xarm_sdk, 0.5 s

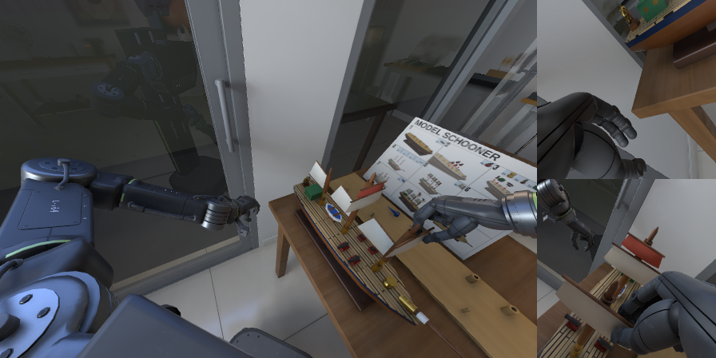R 401 -191 995, -17 17 -97, 66 75 1, 1, tips 13 32 105, 19 46 105, 6 45 106, -9 36 47, -18 35 43. L 453 214 783, 17 -3 -98, -97 17 -17, 21, tips 13 -23 105, 19 -57 105, 5 -56 105, -8 -34 55, -18 -32 50. Base. Camera 130 29 1315, 67 26 -69, 35 -94 0
right.set_servo_cartesian([401.5, -191.1, 995.2, 179.2, -14.0, 138.8])
right.set_gripper_position(11)
right.move_thumb(12.7, 31.9, 104.9)
right.move_index(19.3, 46.1, 105.2)
right.move_middle(6.2, 45.0, 105.6)
right.move_ring(-8.9, 35.8, 47.3)
right.move_little(-18.3, 34.7, 42.9)
left.set_servo_cartesian([453.3, 214.4, 782.7, -170.0, -0.1, -100.0])
left.set_gripper_position(222)
left.move_thumb(12.7, -22.7, 104.5)
left.move_index(19.4, -56.5, 104.9)
left.move_middle(5.1, -56.1, 104.9)
left.move_ring(-8.2, -33.8, 55.4)
left.move_little(-17.5, -32.5, 49.8)
base.move(0.0, 0.0, 0.0)

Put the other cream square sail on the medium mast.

right.set_servo_cartesian([401.6, -191.3, 995.3, 179.2, -13.9, 138.8])
right.set_gripper_position(85)
right.move_thumb(12.8, 27.9, 105.3)
right.move_index(19.6, 49.0, 105.4)
right.move_middle(6.3, 49.4, 105.9)
right.move_ring(-9.1, 36.0, 47.2)
right.move_little(-18.0, 34.7, 42.8)
left.set_servo_cartesian([453.3, 214.5, 782.8, -170.0, -0.1, -100.0])
left.set_gripper_position(223)
left.move_thumb(12.1, -22.8, 104.3)
left.move_middle(4.7, -55.9, 104.9)
left.move_ring(-8.2, -33.9, 55.5)
left.move_little(-17.3, -32.4, 49.8)
base.move(0.0, 0.1, 0.0)
